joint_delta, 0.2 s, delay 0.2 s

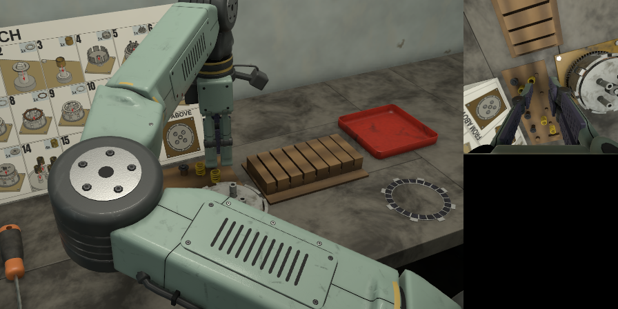R joints -45 102 80 92 77 100 65, 754 -23 89, -1 0 -100, -91 41 1, 29. Torso joints 568. Base. Camera 167 286 538, 71 -41 -57, -51 -86 -3

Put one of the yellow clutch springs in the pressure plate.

R528479531469534475523501 B500500500
